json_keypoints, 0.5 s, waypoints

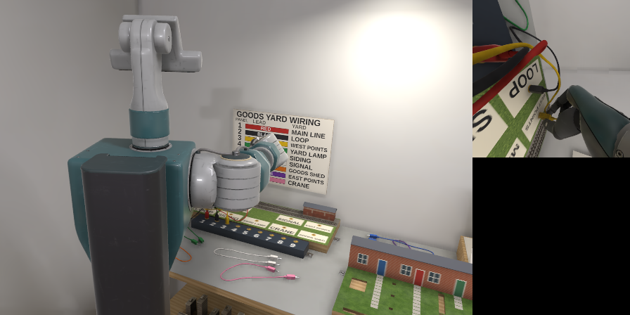R 792 -54 58, 67 -23 -71, 33 94 0, 0, tips 16 35 124, 16 56 126, 7 44 66, -10 40 58, -21 40 53. Camera -616 -199 675, 95 4 -30, 5 -100 2
{"arm": {"points": [711.8, -26.2, 142.7, 788.8, -63.7, 58.1, 795.4, -44.6, 58.1], "thumb": [15.6, 34.7, 123.9], "index": [15.9, 56.3, 126.2], "middle": [6.7, 43.6, 66.3], "ring": [-9.5, 40.2, 58.3], "little": [-21.3, 40.4, 53.0]}}

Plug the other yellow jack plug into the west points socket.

{"arm": {"points": [709.8, -28.0, 131.8, 786.6, -65.7, 47.1, 793.2, -46.8, 47.1], "thumb": [17.6, 56.7, 114.9], "index": [20.9, 30.3, 114.2], "middle": [6.7, 44.7, 63.2], "ring": [-10.5, 41.7, 56.3], "little": [-21.4, 41.9, 51.2]}}
